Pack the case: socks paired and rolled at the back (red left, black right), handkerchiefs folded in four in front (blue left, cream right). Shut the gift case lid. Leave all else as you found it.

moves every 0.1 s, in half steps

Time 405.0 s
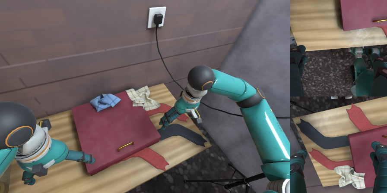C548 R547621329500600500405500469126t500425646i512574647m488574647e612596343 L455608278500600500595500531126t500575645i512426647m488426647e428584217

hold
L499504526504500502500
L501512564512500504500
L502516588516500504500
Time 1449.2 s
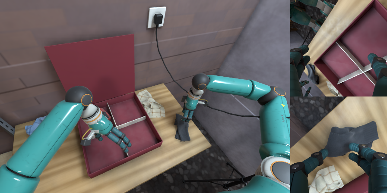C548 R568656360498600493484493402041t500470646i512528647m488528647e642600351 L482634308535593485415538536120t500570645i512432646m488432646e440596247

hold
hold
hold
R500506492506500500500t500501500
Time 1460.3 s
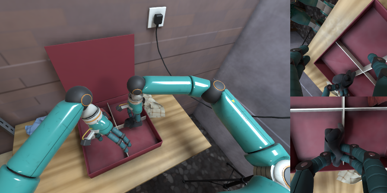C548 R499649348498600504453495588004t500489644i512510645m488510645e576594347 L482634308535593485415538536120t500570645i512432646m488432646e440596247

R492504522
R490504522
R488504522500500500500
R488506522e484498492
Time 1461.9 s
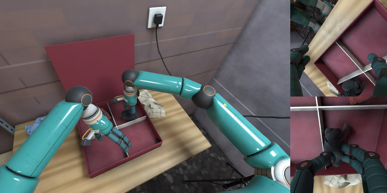C548 R493653361498600503453496588004t500489644i512510645m488510645e567598343 L482634308535593485415538536120t500570645i512432646m488432646e440595247

hold
hold
hold
hold
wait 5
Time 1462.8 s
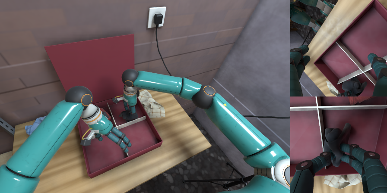C548 R493653361498600503453496588004t500489644i512510645m488510645e567598343 L482634308535593485415538536120t500570645i512432646m488432646e440595247

R496502508
R494502516
R492502518
R492502518
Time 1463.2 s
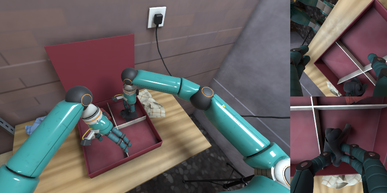C548 R492654364498600503453497588004t500489644i512510645m488510645e565599341 L482634308535593485415538536120t500570645i512432646m488432646e440595247

R492504518
R492504518
R492504520
R494502518
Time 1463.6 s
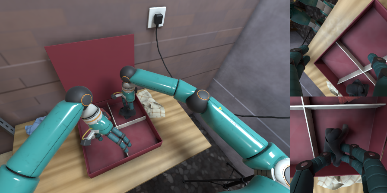C548 R491655368498600503453497588004t500489644i512510645m488510645e561600338 L482634308535593485415538536120t500570645i512432646m488432646e440595247

R496500510
hold
hold
hold
hold
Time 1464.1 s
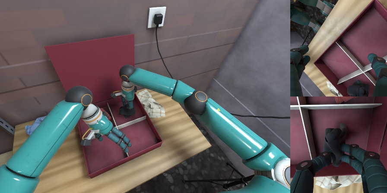C548 R490655369498600503453496588004t500489644i512510645m488510645e559600337 L482634308535593485415538536120t500570645i512432646m488432646e440595247

R494502506504498502500
R490506512508498504500
R488508514510498504500
R488508516510496504500
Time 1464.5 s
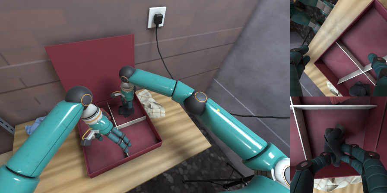C548 R488656372496600508452491587004t500489644i512510645m488510645e559601337 L482634308535593485415538536120t500570645i512432646m488432646e440595247

R486508514508496506500
R486508514508498506500
R486508514510496506500
R486510512510496504500
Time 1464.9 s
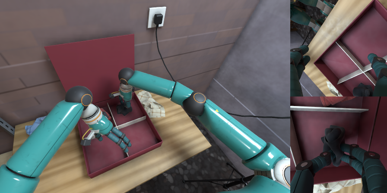C548 R485657375491599514450483585004t500489644i512510645m488510645e559602336 L482634308535593485415538536120t500570645i512432646m488432646e440595247

R488512514508496504500t500507498
R488512510508496504500
R494508508
R498504504502498502500t500507497i500494498m500495498
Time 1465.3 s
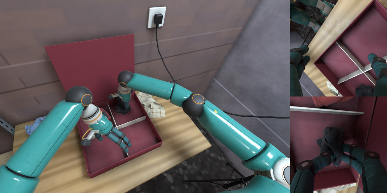C548 R483660377489597519448478583003t500490644i512510645m488510645e558603336 L482634308535593485415538536120t500570645i512432646m488432646e440595247

hold
R500500500m500494498
hold
R500500498502500502500
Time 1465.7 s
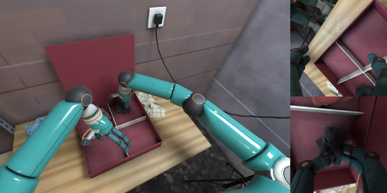C548 R483660377488597519448477582003t500490644i512510646m488510645e558603336 L482634308535593485415538536120t500570645i512432646m488432646e440595247

R502504498508500504500
R506510496512502506500e537490529
R506510494514502508500
R506508492514500510500
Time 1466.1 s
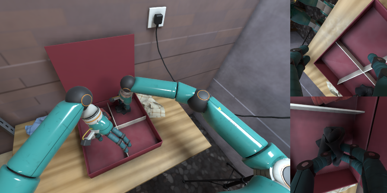C548 R483661376485595526449470581003t500490644i512510646m488510645e565602342 L482634308535593485415538536120t500570645i512432646m488432646e440596247

R506506488516498512500
R510510484518500512500
R510510484520500512500
R508508488516500508500
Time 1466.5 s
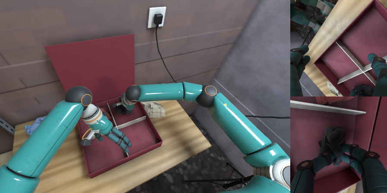C548 R485663374475588539453453575003t500490644i512511646m488510645e573600347 L482634308535593485415538536120t500570645i512432646m488432646e440596247

R504504494506500504500
hold
R500500500
hold
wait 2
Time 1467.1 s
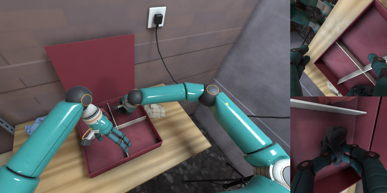C548 R485663373473587542454451574003t500490644i512511646m488510645e575600347 L482634308535593485415538536120t500570645i512432646m488432646e440596247

hold
hold
R500500500502500500500
hold
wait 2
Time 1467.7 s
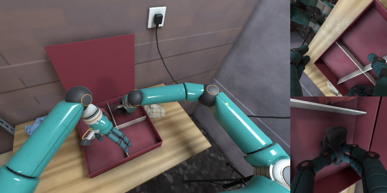C548 R485663373473587543454450573003t500490644i512511646m488510645e575600347 L482634308535593485415538536120t500570645i512432646m488432646e440596247

R500500498490500494500
R502500498482500490500i500494498m500495498
R502502496478500488500t500503499i500496499m500497499
R502502494478500486500t500497500i500502500m500503500
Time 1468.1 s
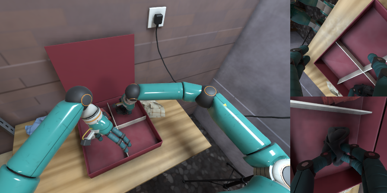C548 R486663372480593531451463579004t500489644i512511646m488510646e572601346 L482634308535593485415538536120t500570645i512432646m488432646e440596247

R504500492478500486500t500488502i500511501m500511501
R504498488478500488500t500493501i500506501m500506501
R504486492486500492500t500488501i500512500m500512501
R502472496t500495500i500507500m500505500
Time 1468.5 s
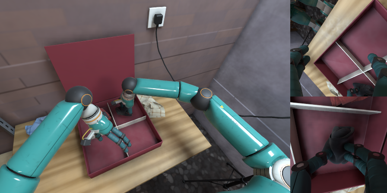C548 R487661370488597519448477583026t500478646i512521647m488521647e567602343 L482634308535593485415538536120t500570645i512432646m488432646e440596247

R500466498t500493500i500509500m500508500
R500466498t500497500i500503500m500504500e500474496
R504468494502498500500t500496500i500503500m500504500
R508472488t500496500i500503500m500504500
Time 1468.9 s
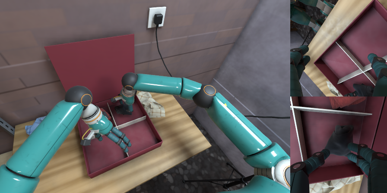C548 R488654369488597520447477582037t500473645i512527647m488526647e568597343 L482634308535593485415538536120t500570645i512432646m488432646e440595247

R510476486502496502500
R510474486502496502500t500496500i500503500m500503500
R512474486502496502500t500498500m500502500
R512474484t500497500i500503500m500503500
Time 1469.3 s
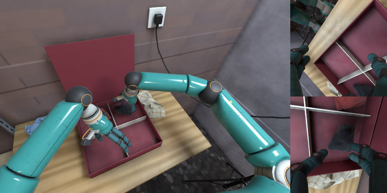C548 R490649366485597521446474580044t500469646i512530647m488530647e572593345 L482634308535593485415538536120t500570645i512432646m488432646e440596247

R512474486502496500500i500502500
R512474484502496500500t500497500i500503500m500503500
R510474484502496502500
R508476486
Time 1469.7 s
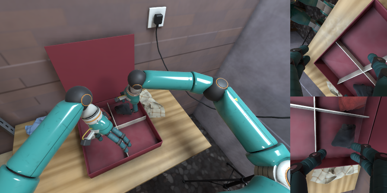C548 R492644363484596522444473578049t500466645i512532647m488532647e576590346 L482634308535593485415538536120t500570645i512432646m488432646e440596247

R506486492
hold
hold
hold
R516494504500486498500
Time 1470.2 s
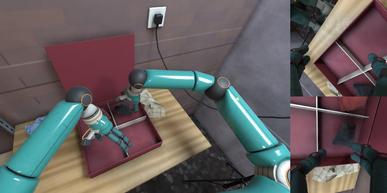C548 R493642362484596522444473578050t500466645i512533647m488533647e577589346 L482634308535593485415538536120t500570645i512432646m488432646e440596247

R534486509498472496500
R542482511496468496500
R540482509496468496500
R538484511496468496500e538490511
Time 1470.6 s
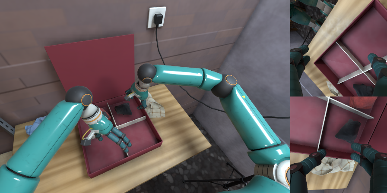C548 R501638363482597517427476564050t500466645i512533647m488533647e585588350 L482634308535593485415538536120t500570645i512432646m488432646e440596247

R540484511496468494500
R540484511496468494500
R540484511496468496500
R538486511496468496500
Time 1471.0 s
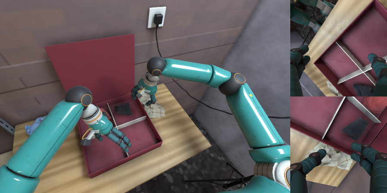C548 R508636365483598510414480547050t500466645i512533647m488533647e593587352 L482634308535593485415538536120t500570645i512432646m488432646e440596247

R538486511496468494500t500498500i500502500m500502500
R536494513498466494500
R536502513500466492500t500497500i500503500m500503500
R536506513500466492500
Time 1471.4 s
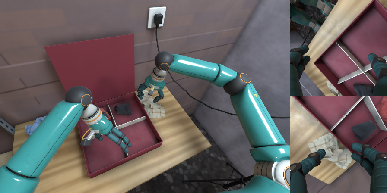C548 R517634368485599504404485521053t500464645i512535647m488534647e599588353 L482634308535593485415538536120t500570645i512432646m488432646e440596247

R534504513500466492500t500497500i500503500m500504500
R536506513500466492500
R536506513500466492500t500496500i500504500m500504500e516498502
R534506513500466492500t500497500e516494500
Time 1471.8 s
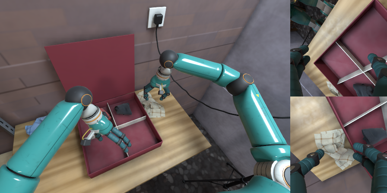C548 R525635371490600501401490496059t500461645i512537647m488538647e603589354 L482634308535593485415538536120t500570645i512432646m488432646e440596247

R534504513500466492500t500496500i500504500m500503500e514500502
R534506515500466490500e512504502
R536506515502466492500t500497500i500503500m500504500
R536508515502466492500m500503500
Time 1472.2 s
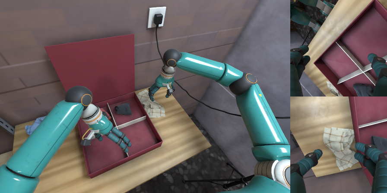C548 R533636374496600500405496470067t500457645i512541647m488541647e607589355 L482634308535593485415538536120t500570645i512432646m488432646e440596247

R534506513500468492500i500502500
R520504508500480494500
R506502504500494498500
R500500500
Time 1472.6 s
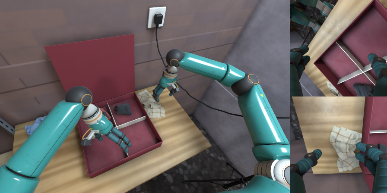C548 R538637376500600500410500456069t500456645i512543647m488543647e609590355 L482634308535593485415538536120t500570645i512432646m488432646e440596247

hold
hold
B499495495
B498487486
B496480477
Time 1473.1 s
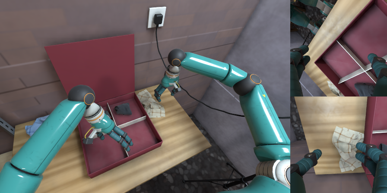C548 R540637376500600500410500457069t500456645i512543647m488543647e613589355 L483634309535593485415538537120t500570645i512432646m488432646e442596250

B495474471
B494472470
B495474472
B496480478
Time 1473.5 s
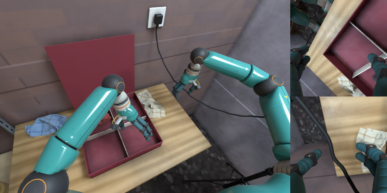C548 R568637383500600500406500466069t500456645i512543647m488543647e636589355 L505634322533593481419538545120t500570645i512432646m488432646e456596266

B498488486
hold
hold
hold
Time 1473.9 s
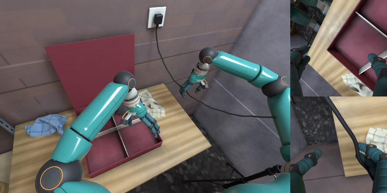C548 R574637385500600500405500468069t500456645i512543647m488543647e642590355 L510634325532593481420538547120t500570645i512432646m488432646e460595270

R500500500
hold
hold
hold
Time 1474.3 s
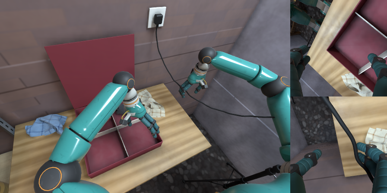C548 R574637385500600500405500468069t500456645i512543647m488543647e642589355 L510634325532593481420538547120t500570645i512432646m488432646e460596270

R502502500t500503500i500497500m500497500 L519512526506512506500t500496500i500503500m500503500
R506502500i500498500m500498500 L539522553512524514500t500489500i500510500m500510500
R510504500t500507500i500495500m500495500 L548526567514528518500t500487500i500512500m500512500
R510504500t500506500i500493500m500493500 L547524565516526516500i500512500m500512500
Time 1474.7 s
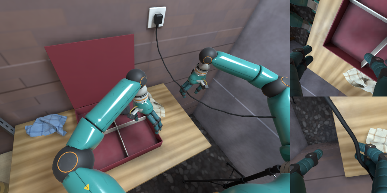C548 R575637385500600500405500468064t500460645i512541647m488540647e643590355 L516638335522596483425528560102t500560645i512441647m488441647e467596280

R508504498500502500500t500505500i500490500m500494500 L545526563516528516500t500494500i500512500m500512500e557496559
R508504500t500505500i500495500m500495500 L545526563514528516500t500496500i500512500m500512500
Rt500505500i500495500m500495500 L547534563512526512500t500495500i500512500m500512500
R504504500t500505500i500495500m500495500 L545544563510522506500t500493500i500512500m500512500
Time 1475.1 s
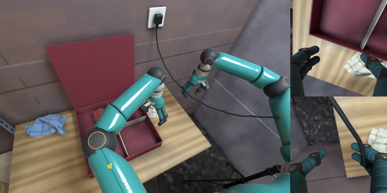C548 R577638385500600500405500469050t500466645i512533647m488534647e644590355 L526644348508599489437514576081t500553646i512455646m488455646e481597293

R504504498t500505500i500495500m500495500 L543548561510522504500t500492500i500512500m500512500
Rt500505500i500495500m500495500 L541544559510522504500t500491500i500512500m500512500
R504502498t500505500i500495500m500495500 L541542559510522506500t500491500i500511500m500511500
R504502498t500505500i500495500m500495500 L541542559510522506500t500491500
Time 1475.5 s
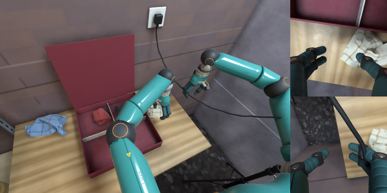C548 R577639384500600500405500469040t500471646i512528647m488529647e645590355 L534653360504600494449508585060t500544646i512467647m488467647e494602301

R504504500t500505500i500495500m500495500 L541542559510524504500t500488500i500510500m500506500e567512528
R504502500t500501500i500499500m500499500 L539538555510522504500t500488500i500505500m500505500
Rt500505499i500496499m500496499 L525524535t500488500i500505500m500505500
Rt500502500i500499500m500499500 L510510512502504502500t500495500i500501500m500501500
